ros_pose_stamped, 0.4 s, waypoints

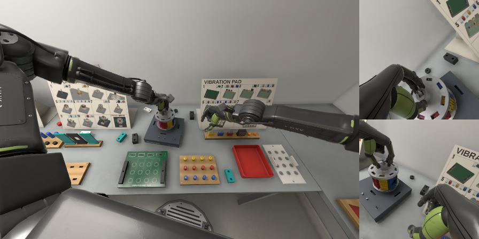R 480 -7 164, -17 38 -91, 91 42 0, 28, tips 15 17 124, 15 77 125, 6 43 74, -10 40 66, -21 39 59. L 523 214 158, 2 -5 -100, -100 3 -2, 19, tips 14 -30 124, 24 -65 125, 6 -62 125, -10 -43 56, -22 -41 51. Base. Camera 100 20 609, 64 16 -75, 25 -97 0
right_pose: {position: {x: 0.4797, y: -0.0067, z: 0.1641}, orientation: {x: -0.526, y: -0.823, z: -0.117, w: 0.181}}
right_gripper: {position: 0.0279}
right_thumb: {thumb_x: 0.0153, thumb_y: 0.0170, thumb_z: 0.1241}
right_index: {index_x: 0.0148, index_y: 0.0766, index_z: 0.1255}
right_middle: {middle_x: 0.0060, middle_y: 0.0433, middle_z: 0.0740}
right_ring: {ring_x: -0.0100, ring_y: 0.0400, ring_z: 0.0659}
right_little: {little_x: -0.0209, little_y: 0.0387, little_z: 0.0594}
left_pose: {position: {x: 0.5228, y: 0.2141, z: 0.1581}, orientation: {x: 0.696, y: -0.717, z: 0.025, w: 0.011}}
left_gripper: {position: 0.0190}
left_thumb: {thumb_x: 0.0140, thumb_y: -0.0295, thumb_z: 0.1238}
left_index: {index_x: 0.0237, index_y: -0.0646, index_z: 0.1253}
left_middle: {middle_x: 0.0058, middle_y: -0.0623, middle_z: 0.1248}
left_ring: {ring_x: -0.0099, ring_y: -0.0430, ring_z: 0.0557}
left_little: {little_x: -0.0216, little_y: -0.0413, little_z: 0.0508}
base: {forward: 0.0000, left: 0.0000, turn_left: 0.000}

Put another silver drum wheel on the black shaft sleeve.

right_pose: {position: {x: 0.4795, y: -0.0067, z: 0.1642}, orientation: {x: -0.526, y: -0.823, z: -0.117, w: 0.180}}
right_thumb: {thumb_x: 0.0152, thumb_y: 0.0171, thumb_z: 0.1241}
right_index: {index_x: 0.0150, index_y: 0.0763, index_z: 0.1247}
right_middle: {middle_x: 0.0059, middle_y: 0.0434, middle_z: 0.0738}
right_ring: {ring_x: -0.0101, ring_y: 0.0400, ring_z: 0.0661}
right_little: {little_x: -0.0207, little_y: 0.0388, little_z: 0.0594}
left_pose: {position: {x: 0.5223, y: 0.2132, z: 0.1529}, orientation: {x: 0.696, y: -0.717, z: 0.025, w: 0.011}}
left_gripper: {position: 0.0042}
left_thumb: {thumb_x: 0.0173, thumb_y: -0.0543, thumb_z: 0.1150}
left_index: {index_x: 0.0211, index_y: -0.0485, index_z: 0.1195}
left_middle: {middle_x: 0.0058, middle_y: -0.0523, middle_z: 0.1204}
left_ring: {ring_x: -0.0100, ring_y: -0.0432, ring_z: 0.0554}
left_little: {little_x: -0.0210, little_y: -0.0409, little_z: 0.0511}
